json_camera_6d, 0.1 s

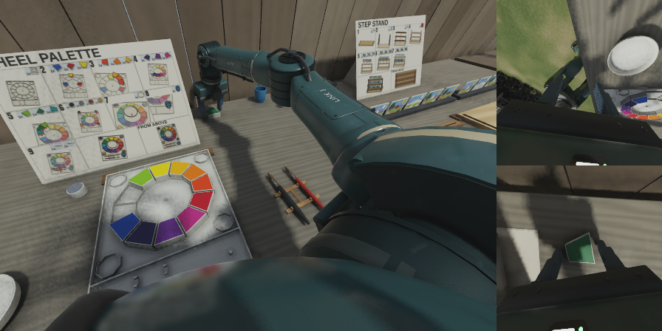R -145 -213 709, -16 53 83, 77 -46 44, 66. L -415 220 102, 36 73 58, 7 -64 77, 58. Base. Head -39 46. Camera 383, 0 -70 -72
{"right": {"position": [-0.145, -0.213, 0.709], "rotation": [-0.617, -0.712, 0.335, 0.770, -0.459, 0.444], "gripper": 0.066}, "left": {"position": [-0.415, 0.220, 0.102], "rotation": [-0.932, 0.234, 0.279, 0.069, -0.639, 0.766], "gripper": 0.058}, "base": [0.000, 0.000, 0.000], "head": [-0.681, 0.799]}

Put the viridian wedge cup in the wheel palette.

{"right": {"position": [-0.145, -0.213, 0.709], "rotation": [-0.618, -0.712, 0.335, 0.770, -0.459, 0.444], "gripper": 0.061}, "left": {"position": [-0.415, 0.220, 0.103], "rotation": [-0.931, 0.234, 0.279, 0.069, -0.639, 0.766], "gripper": 0.058}, "base": [0.000, 0.000, 0.000], "head": [-0.679, 0.798]}
